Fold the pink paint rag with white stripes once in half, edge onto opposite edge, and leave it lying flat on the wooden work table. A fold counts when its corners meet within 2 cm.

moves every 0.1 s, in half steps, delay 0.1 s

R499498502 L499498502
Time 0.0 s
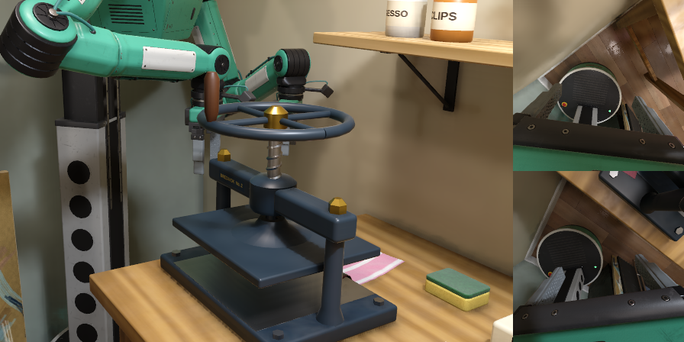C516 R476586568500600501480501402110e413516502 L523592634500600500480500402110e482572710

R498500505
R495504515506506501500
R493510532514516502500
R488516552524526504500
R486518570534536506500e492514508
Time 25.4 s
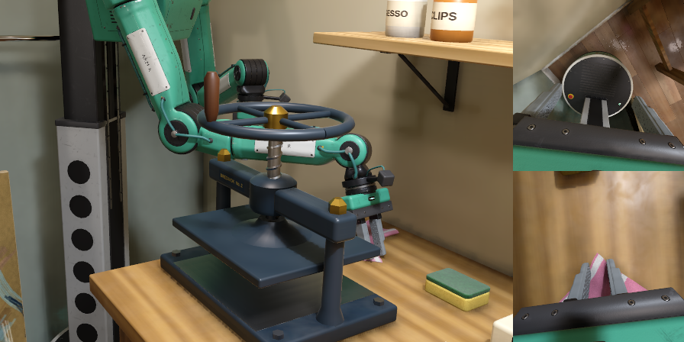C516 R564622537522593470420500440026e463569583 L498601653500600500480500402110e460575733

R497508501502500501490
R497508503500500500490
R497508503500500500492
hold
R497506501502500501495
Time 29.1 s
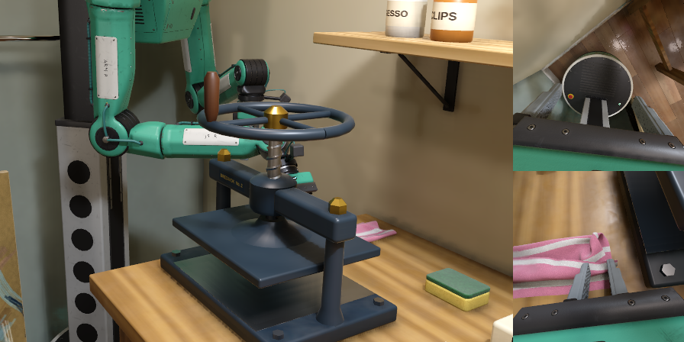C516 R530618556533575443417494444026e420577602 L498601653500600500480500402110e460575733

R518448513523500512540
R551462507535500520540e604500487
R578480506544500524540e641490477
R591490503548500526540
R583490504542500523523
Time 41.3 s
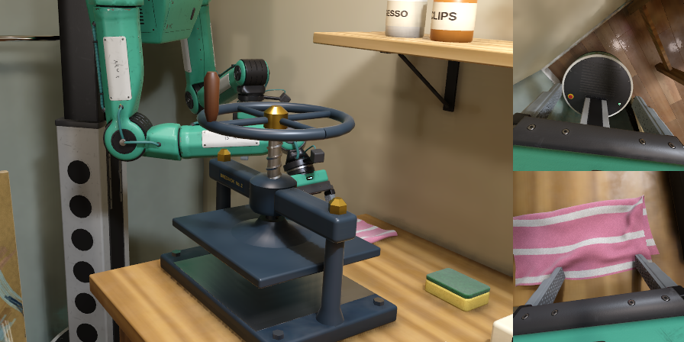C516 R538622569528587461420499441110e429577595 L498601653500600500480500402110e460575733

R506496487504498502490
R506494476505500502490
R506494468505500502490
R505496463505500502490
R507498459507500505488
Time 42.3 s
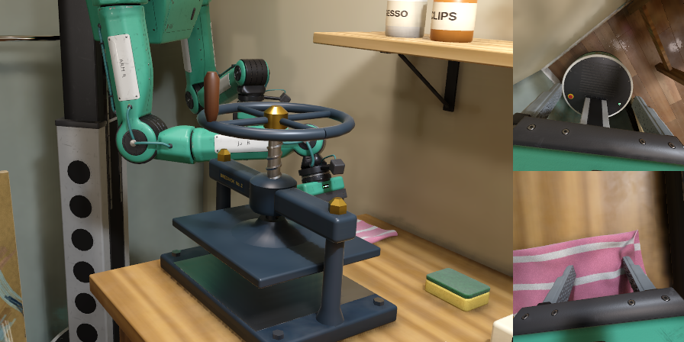C516 R543622552521594472420500440074e440576585 L498601653500600500480500402110e460575733

R521498468507500505500
R521498468507500505500
R519494471
R518486475502500501536
R512466488
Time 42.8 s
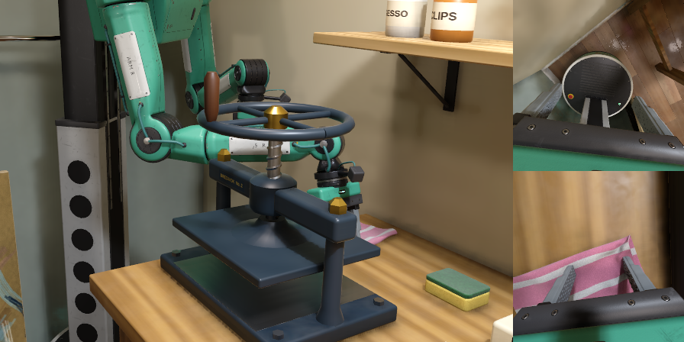C516 R548622545518596477420500440074e448574580 L498601653500600500480500402110e460575733

R508444508498502499500e511496494
R497442542496504498500
R485450572496506498500
R479464591496506498500
R477470592495506496500
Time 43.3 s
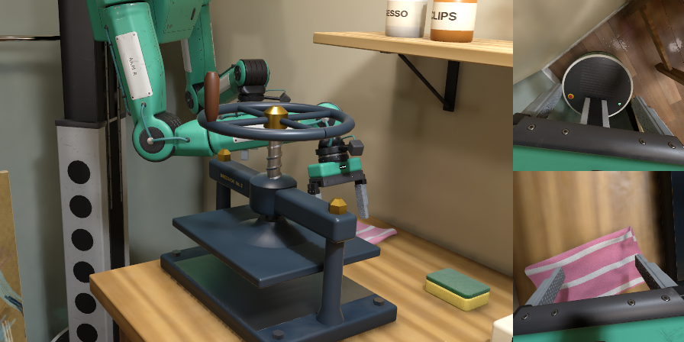C516 R548610554518595474418500443110e449574583 L498601653500600500480500402110e460575733

R479478578
R484484556498502499500
R491492531498502499500
hold
R499500502
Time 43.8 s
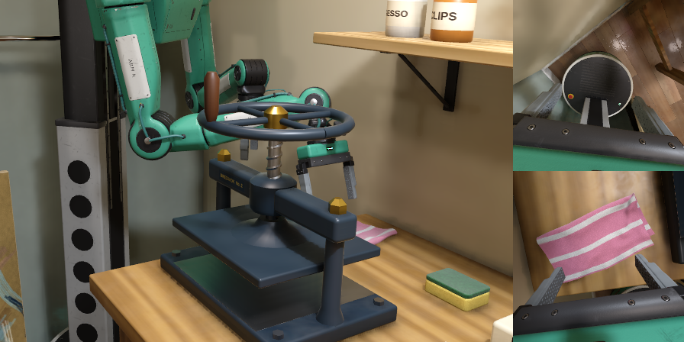C516 R544605569519594471416500445110e444575593 L498601653500600500480500402110e460575733

hold
R500500500500498500490
R505502502502486501500
R514506504501474503500
R520508504501462503500
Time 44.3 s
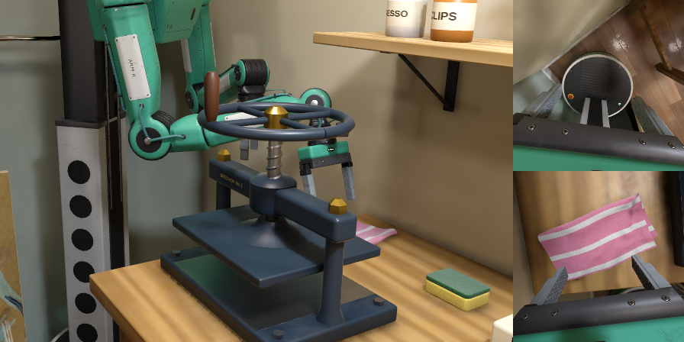C516 R545606570520594473420500440100e444575593 L498601653500600500480500402110e460575733

R524510506501454503500
R525512509501452503500
R525514509501452503500
R525512509501450503500
R524512506501450503500
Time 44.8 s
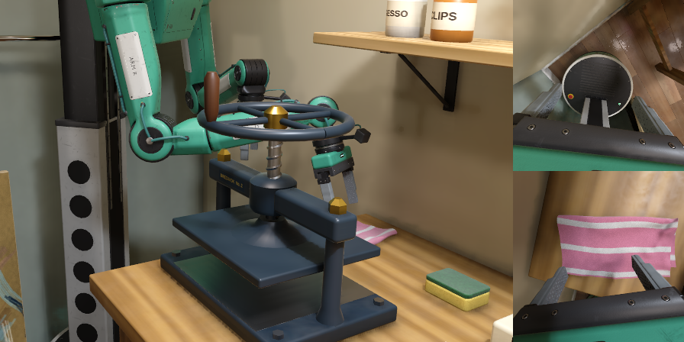C516 R553610572527595485456498410100e447574581 L498601653500600500480500402110e460575733

R523512508503450503500
R525512509503450503500
R524512511501452503500
R523512508501452503500
R520512509501452503500
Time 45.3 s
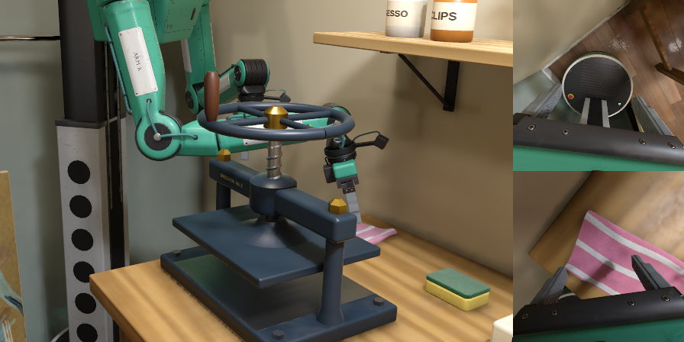C516 R559614574527596497496498400100e451572573 L498601653500600500480500402110e460575733

R521510507501454503500
R516508509501462503500
R511504505501470503500
R505502504502484501500
hold
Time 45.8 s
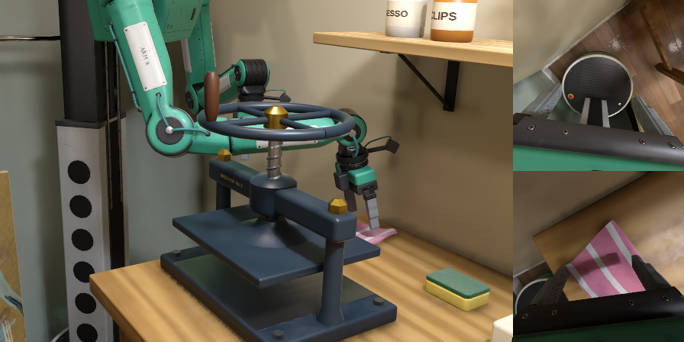C516 R563617575523597507531500405100e458568566 L498601653500600500480500402110e460575733

hold
R497498501500500500500
R499502502
R499514502
R499524502
R497526503
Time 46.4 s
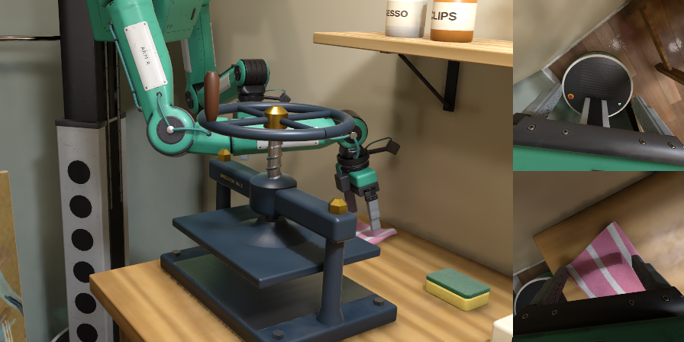C516 R564618575523597508531500405100e458567566 L498601653500600500480500402110e460575733

R497522503
R497516501
R498510499500500500492
R499506497
R500506496500500500490
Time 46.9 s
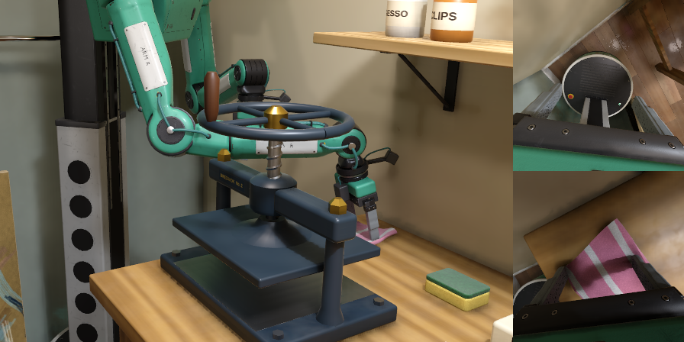C516 R563623575524597508531500405100e458568567 L498601653500600500480500402110e460575733

R501506494
R499504493
R499504493
R498506495502500501490
hold
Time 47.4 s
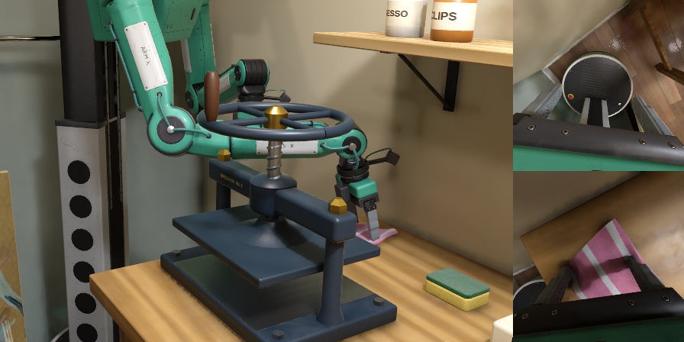C516 R564623574524597507531500405090e458567566 L498601653500600500480500402110e460575733

hold
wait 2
R498498499
R498490499
R498474499
R497458501500500500500
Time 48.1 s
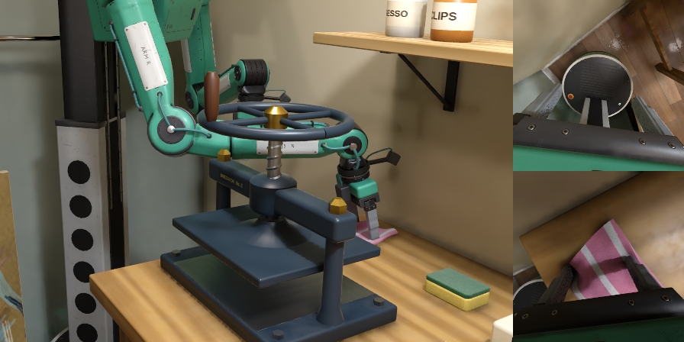C516 R564622573523597508531500405084e458567566 L498601653500600500480500402110e460575733

R497450501
R499450502
R500466500
hold
hold
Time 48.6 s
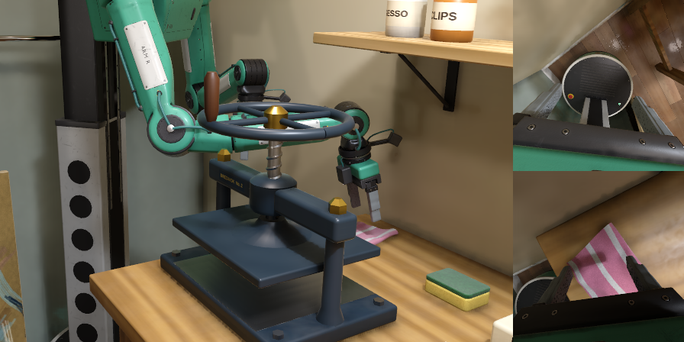C516 R564612574523597508531500405084e459567564 L498601653500600500480500402110e460575733

hold
hold
R496498494497498501500
R490498474489494504500e503502512
R479498449480488511500e504508530
R463500431472482518500e505510544 Le507498503
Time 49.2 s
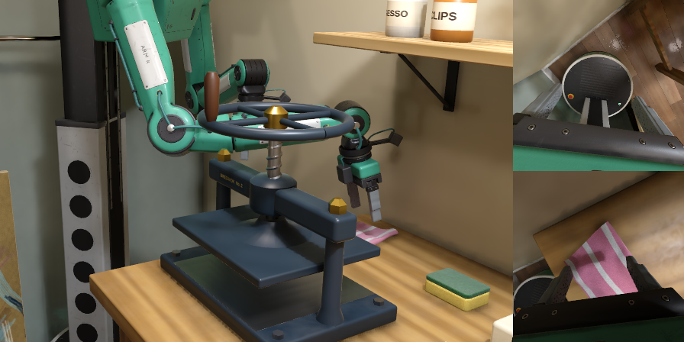C516 R563612569521598504534496406084e459567567 L498601653500600500480500402110e460575733

R444502418471478526500e504512550
R422506415473478536500e503512556
R405510423478480545500e505510559
R397510437486482546500e503506556
R406508456492486542500e503506547
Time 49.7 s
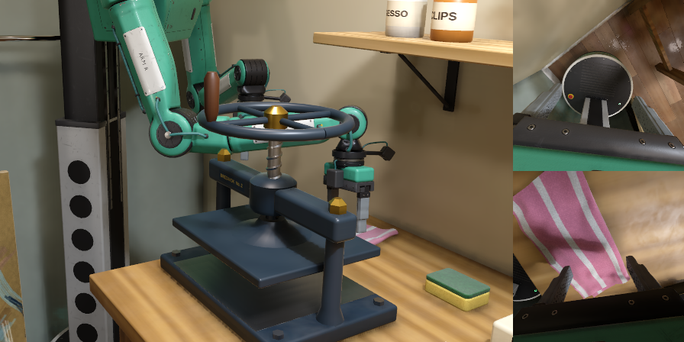C516 R548613550497599485552489415084e459570577 L498601653500600500480500402110e461575733

R424506475496492533500e502504534
R455502489497496521500e503502519
R480498496e504498506
R494498499
hold
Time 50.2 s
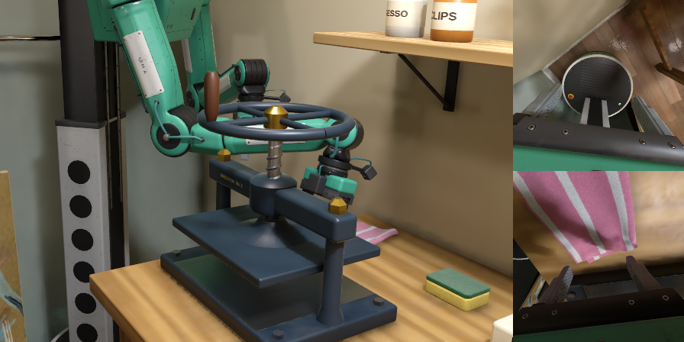C516 R532614543475595481559500419084e459571585 L498601653500600500480500402110e461575733

hold
R492508503502508501492
R487520505502516501500
R489528504500514500500
R497528503
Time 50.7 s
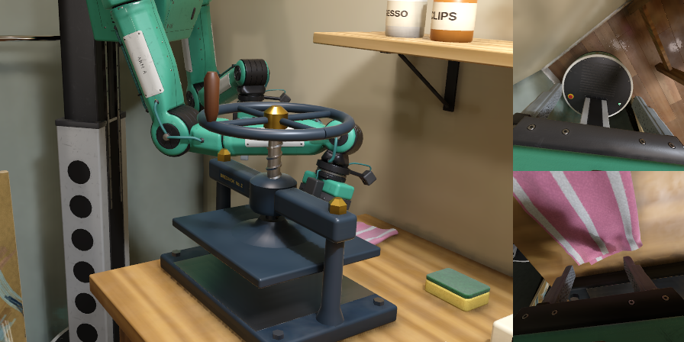C516 R531617544473595484553500415076e459571586 L498601653500600500480500402110e461575733

R499524502
R499520502
R497516501
R498510499500500500496
R498510499
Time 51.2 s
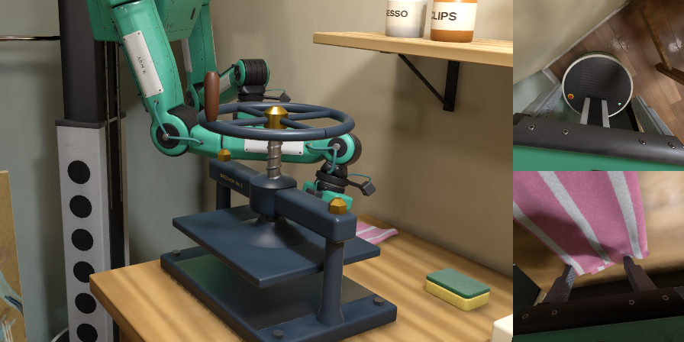C516 R531622544473595483552499415076e458571586 L498601653500600500480500402110e461575733

R499510497502498501492
R499510497
R499510497502500501497
R500510496
R500510496502500501496
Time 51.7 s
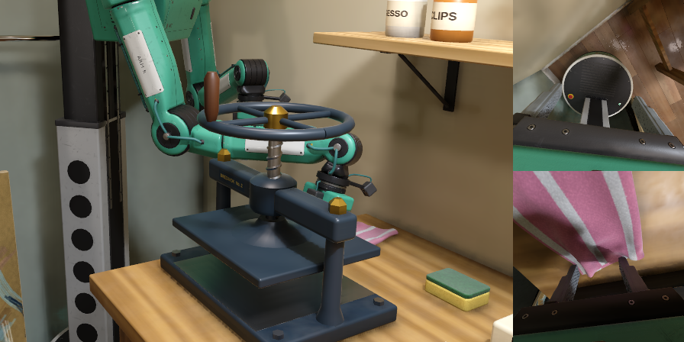C516 R532622543474595483552499415061e459571586 L498601653500600500480500402110e461575733

R500510496
R497510497
R497510497
hold
hold
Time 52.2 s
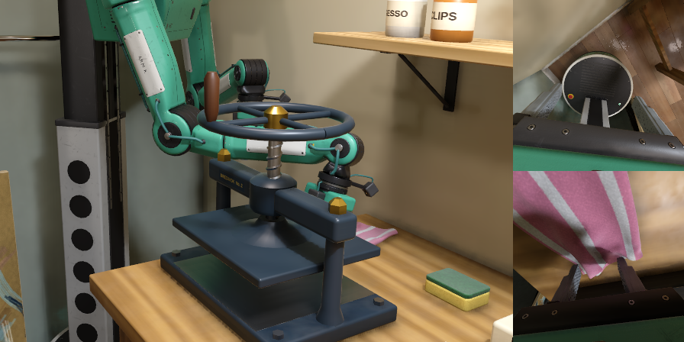C516 R532622542474595483552499415057e460570585 L498601653500600500480500402110e461575733

hold
R495510498502492501500
R493508497502486501500
R492508494502480501503
R490508493502476501500
R490508493502476501500
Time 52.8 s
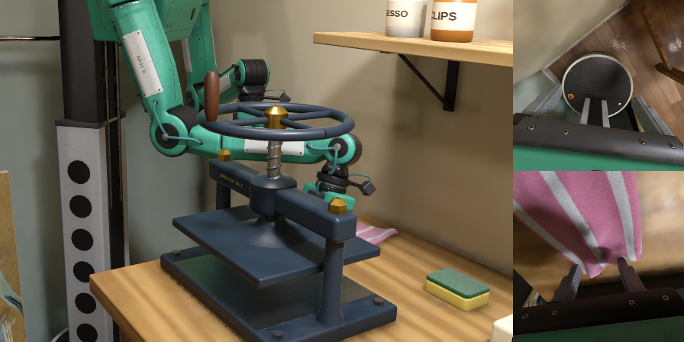C516 R532622542475595481560499420060e458571584 L498601653500600500480500402110e461575733

R490508493501478503497
R492504494501486503500
R493500497
R494494499
R496486500
